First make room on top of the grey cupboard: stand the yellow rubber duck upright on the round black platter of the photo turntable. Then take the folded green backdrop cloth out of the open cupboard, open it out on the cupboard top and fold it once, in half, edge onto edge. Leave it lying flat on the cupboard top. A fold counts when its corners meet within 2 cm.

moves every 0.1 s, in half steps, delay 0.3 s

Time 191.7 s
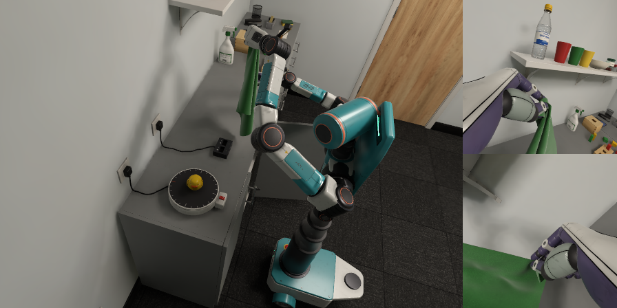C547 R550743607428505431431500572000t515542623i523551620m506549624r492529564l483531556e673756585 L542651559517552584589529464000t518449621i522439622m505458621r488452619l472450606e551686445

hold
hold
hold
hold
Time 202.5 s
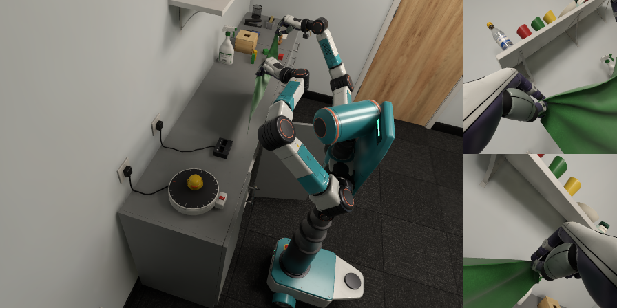C547 R580691652446579528430439537000t516542623i523552620m506549623r492529564l483531556e665725591 L554692555457577547552564443000t518448621i522438623m505457621r488452619l472450606e557676441

R553516501501506503500 L542526491e513486501
R551516500501506503500e501546496 L540528490502502501500e522476500
R551518502502506501500 L542530491502504501500e516484504
R548522503502506501500 L540532492501504503500e505498508
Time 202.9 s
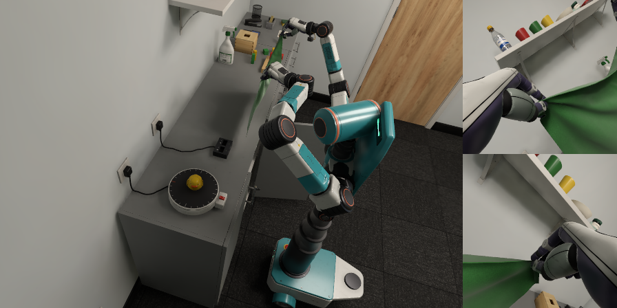C547 R589694653446578531432437539000t516542623i523552620m506549623r492529564l483531556e665734591 L561697554456575550549566444000t518448621i522438623m505457621r488452619l472450606e557676441

R540526502501506503500 L531536493501502503500e502504511
R522532504 L514540497502502501500e496510511
R503534503500502500500 L497538501e488518510
R488536504 L485538505e479532511
